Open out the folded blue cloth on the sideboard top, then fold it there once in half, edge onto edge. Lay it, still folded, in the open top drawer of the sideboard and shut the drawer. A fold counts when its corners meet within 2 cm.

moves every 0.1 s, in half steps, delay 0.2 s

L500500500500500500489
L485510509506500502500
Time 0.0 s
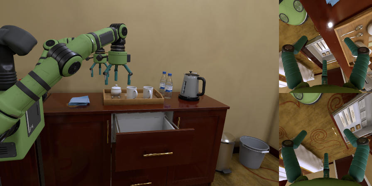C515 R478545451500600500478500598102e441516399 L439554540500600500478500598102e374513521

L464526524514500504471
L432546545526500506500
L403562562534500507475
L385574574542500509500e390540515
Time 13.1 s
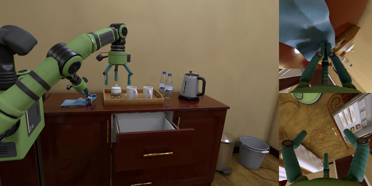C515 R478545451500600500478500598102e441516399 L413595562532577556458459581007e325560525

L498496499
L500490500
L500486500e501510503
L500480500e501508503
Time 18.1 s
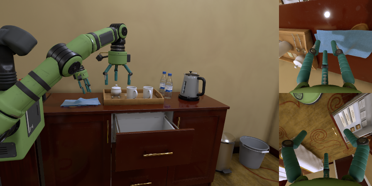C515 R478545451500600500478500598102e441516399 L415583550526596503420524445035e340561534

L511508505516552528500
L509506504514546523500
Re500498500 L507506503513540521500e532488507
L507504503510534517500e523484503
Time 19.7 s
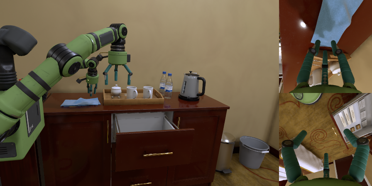C515 R478545451500600500478500598102e441516399 L421587553486595528412475540035e360543538

L524508510523586544500
L522508509522578541500
L518506508519564534500
L513504505515550526500
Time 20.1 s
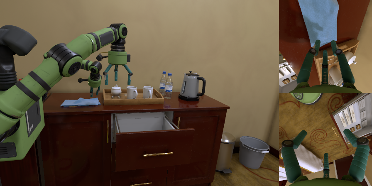C515 R478545451500600500478500598102e441516399 L425588555481585548447450568035e367529533

L509502504510534517500
hold
hold
hold
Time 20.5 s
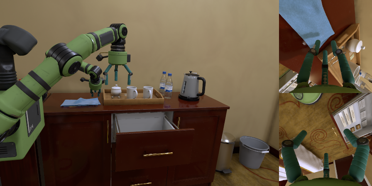C515 R478545451500600500478500598102e441516399 L427589556485577562480437575035e369527532

L500504500
L499524502
L498548504
L498568504
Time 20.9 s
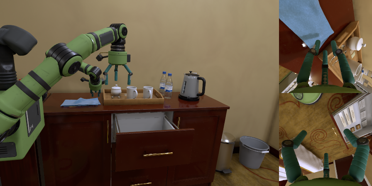C515 R478545451500600500478500598102e441516398 L428589556486576563483436575035e370526532

L500572504
L501558503
L500538500500500500491
L501520498
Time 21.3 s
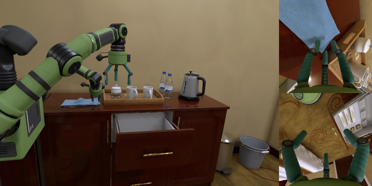C515 R478545451500600500478500598102e441516398 L428599556485576563483436575035e372530533

L500510496501500498482
L502506496
L502506496500500500491
L502506496
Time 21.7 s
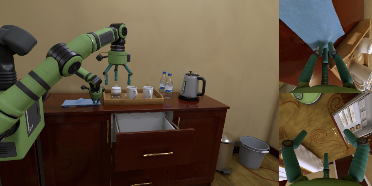C515 R478545451500600500478500598102e441516398 L428603556486576563483435574017e373532534

L502506496
hold
hold
hold
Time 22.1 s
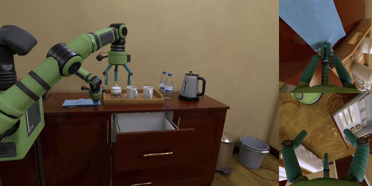C515 R478545451500600500478500598102e441516398 L428604555485576563483435574008e374532534

L500502500498500499492
hold
hold
hold
hold
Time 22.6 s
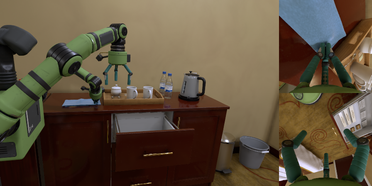C515 R478545451500600500478500598102e441516398 L428604555485577563483436575005e374532534

hold
L498480504494504493500
L497456507488508486500e435504499
L492434520481514479500e404490486
L487422531475516477500e394484478
L479418550474516474500
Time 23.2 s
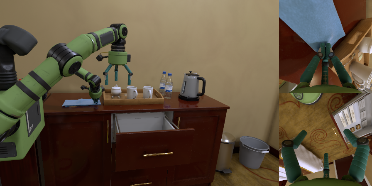C515 R479545451500600500478500598102e441516399 L428602556489579561483438577005e370532535

L476420568472516473500e397514481
L472430584473516471500e411528485
L467442595472518473500
L467458601475518472500
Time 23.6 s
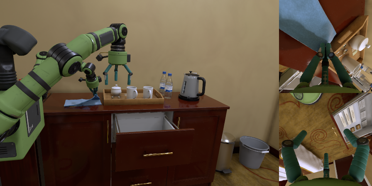C515 R478545451500600500478500598102e441516398 L425588564507588547482455587005e349533531

L465470605475518472500
L467490605473518471500
L469506606469520470500
L469530602467520469500
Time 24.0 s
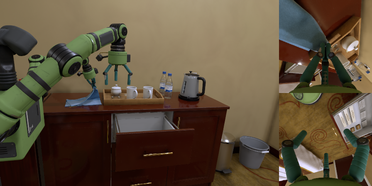C515 R478545451500600500478500598102e441516399 L419581580525592531485472595005e343539531

L471548596468520467500
L474566578470518468500
L479572561473518471500
L486568540478514476500
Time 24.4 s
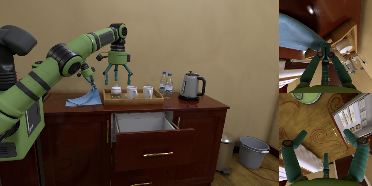C515 R478545451500600501478500598102e441516399 L415584594541590513492490599005e347548535

L490556524483512482500
L495538511489506489500
hold
hold
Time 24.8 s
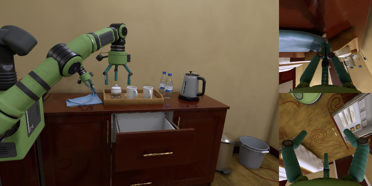C515 R478545451500600500478500598102e441516399 L412595603555583496501505600005e356558540

hold
hold
L499498502500500500516
L499496502500502500531
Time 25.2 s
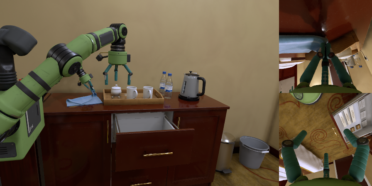C515 R478545451500600500478500598102e441516399 L412597603557582493502507600005e359560541

L500492500
L500490500
L500488500
L498482499
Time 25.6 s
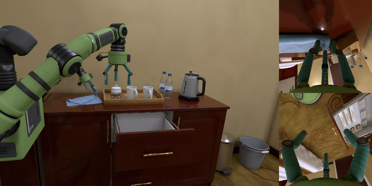C515 R478545451500600500478500598102e441516399 L412597603557582493503507600036e360561541

L498468499
L496452500
L494440500500498500500
L490424492500492504500
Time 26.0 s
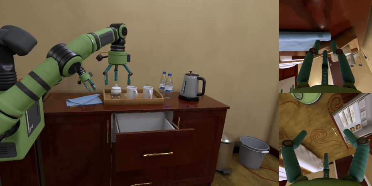C515 R478545451500600500478500598102e441516399 L411593603557582493503507600036e361561541

L484418487502486510500
L482434486505482513500
L488462478505480513500e420462484
L495488474503482514500e412450477
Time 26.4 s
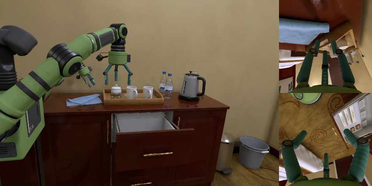C515 R478545451500600500478500598102e441516399 L410581602555584496498506600036e365561542

L499500467499482513500
L499502467499482513500
L496504464502476516500
L490510450505464524500
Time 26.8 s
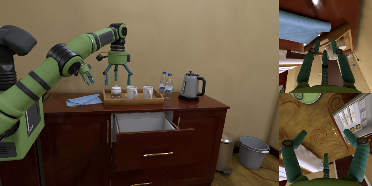C515 R478545451500600500478500598102e441516399 L408578598548588503487503599036e353555539

L486514434508450534500
L483516420509442541500
L483516415508438542500
L483516415510438543500
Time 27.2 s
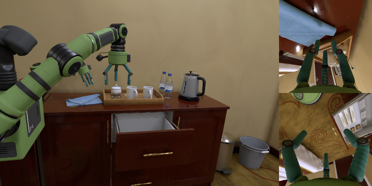C515 R478545451500600500478500598102e441516399 L407580590533593515467497594036e343549534

L483516415510438543500
L483514415510438543500
L481514414510438543497e549454503
L481512414510436543500e563432494
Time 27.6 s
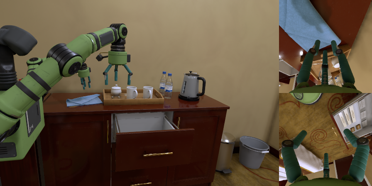C515 R478545451500600500478500598102e441516399 L404582576502596527440480577036e341541531

L483514415508438542500e577408482
L485512420507442540500e585404472
L489510428505452535500e582420473
L491508444505462526500e571438475
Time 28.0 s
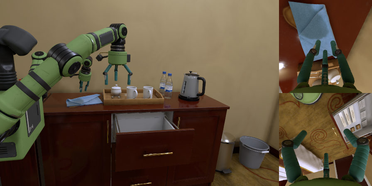C515 R478545451500600500478500598102e441516399 L401584563469591527424459551033e349531530

L495506461503474519500e554456479
L496502479502484510500e532472485
Le516486492
hold
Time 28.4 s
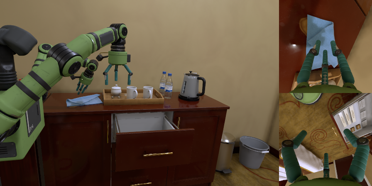C515 R478545451500600500478500598102e441516399 L400586554451584522423446533033e361519526

hold
hold
L502532501498498499500
L504564502
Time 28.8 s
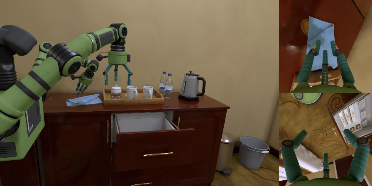C515 R478545451500600500478500598102e441516399 L400585553449584521422445532033e363517525

L504594502
L503598503500498500500
L502576501
L500546500500498500492
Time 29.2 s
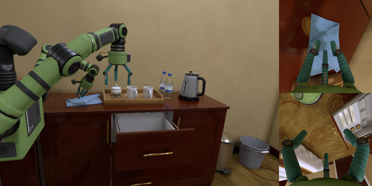C515 R478545451500600500478500598102e441516399 L400595553449584520422446531033e365521527

L501522498
L503510499501500498484
L505506498
L505506498500500500492
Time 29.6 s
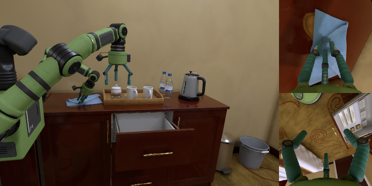C515 R478545451500600500478500598102e441516399 L400603553449584519422445530021e367525530

L505506498
L504506500500500500497
hold
hold
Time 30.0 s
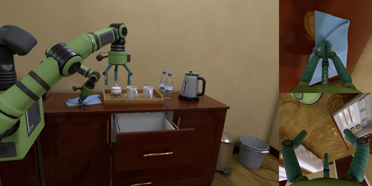C515 R478545451500600500478500598102e441516399 L401604553449584520422445530007e368525531

hold
hold
L501502498
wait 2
L500502500
hold
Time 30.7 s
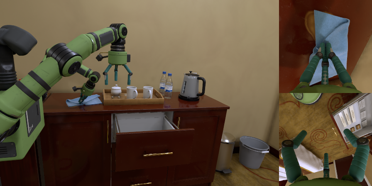C515 R478545451500600500478500598102e441516399 L401604553449584520422446530006e368525531

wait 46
L497488501498506495500
L494474504496512490500
L488454508495518481500
L482440512495524476500
L478434517494526474500
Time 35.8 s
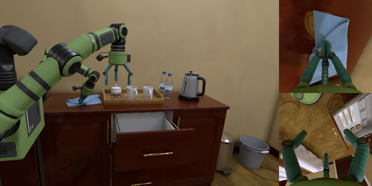C515 R479545451500600500478500598102e441516399 L401603553452585520421448532006e366525530

L475438518495524476500
L481458514496518483500
L488478508
L497492503499504497500
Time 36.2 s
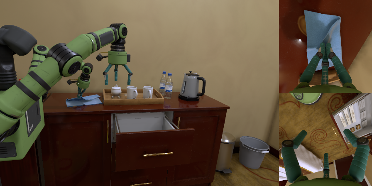C515 R478545451500600500478500598102e441516399 L398593555467592523420460545006e352522525

L499498502
hold
hold
L486484512499506493500
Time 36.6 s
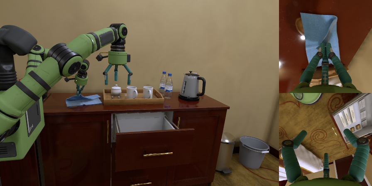C515 R478545451500600500478500598102e441516399 L397590556472593524420464548006e347521523

L471468523495516485500
L448450541494526474500
L433444552492534466500
L424448564491538459500
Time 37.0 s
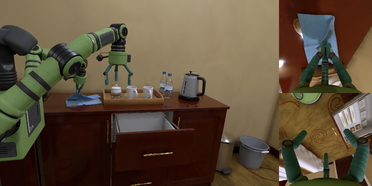C515 R479545451500600500478500598102e441516399 L394588558477594523421468552006e344521522

L421458571491540459500
L417476574491540459500
L413494574491542459500
L409514573491542459500
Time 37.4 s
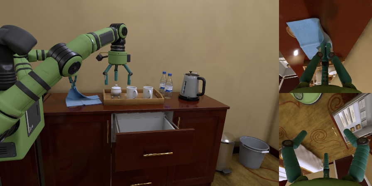C515 R478545451500600500478500598102e441516399 L382579568503598520429487569006e327528514

L411532569492542458500
L418552563492542458500
L430566555492542458490
L446574542493540460500
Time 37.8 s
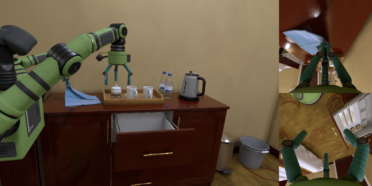C515 R478545451500600500478500598102e441516399 L368581580530595511446507584006e318541513

L462574530495536465500
L475564518496530472500
L485550509498522480500
L494530504498514488500
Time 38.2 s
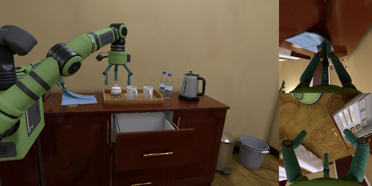C515 R478545451500600500478500598102e441516398 L359593587551586498469521593005e319555519

hold
L500504500
hold
hold
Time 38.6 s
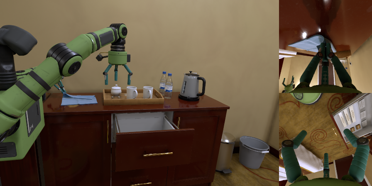C515 R478545451500600500478500598102e441516399 L358598587557582493478524595005e322560522

L496506509
L491512518
L487518525
L489520528500500500516
hold
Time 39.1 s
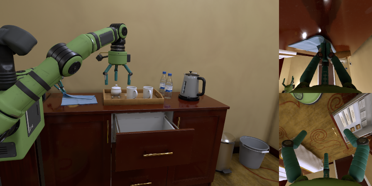C515 R478545451500600500478500598102e441516399 L357599589557582493478524595005e324561524

L496504509500500500525
L498494504
L499490502
L500486500
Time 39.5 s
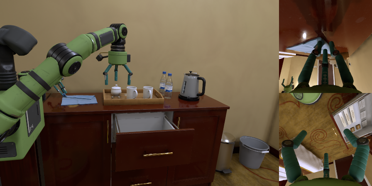C515 R478545451500600500478500598102e441516399 L356601592557582493478524594032e327561526

L500482500
L496462500
L494440500
L499420497503500503500
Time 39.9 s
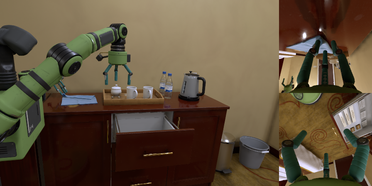C515 R478545451500600500478500598102e441516399 L356599592557582493478524595035e327560527

L510414491507500509493
L531434483513498516500e469456465
L550462473519496523500
L568488466523496529493
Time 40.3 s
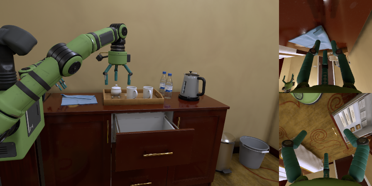C515 R478545451500600500478500598102e441516399 L355588592556583494477522595034e328555527

L585508457529494536500
L598518452533494542493
L610526444537494546500
L616526440539494547494
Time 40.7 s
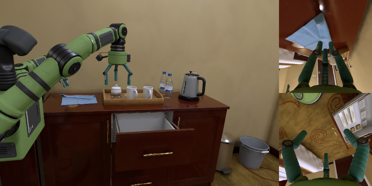C515 R478545451500600500478500598102e441516399 L364584587542591505473507596021e321549519

L618528439541494547500
L618526440539494547500
L609526446536494543500
L598522452531496539492
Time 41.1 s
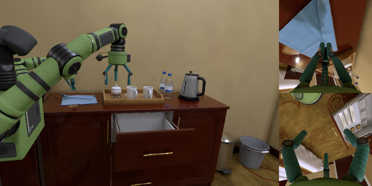C515 R478545451500600500478500598102e441516399 L382588578516595526471479593008e322540516

L576518462526496530500
L555512473519496523500
L530508484
L514504493
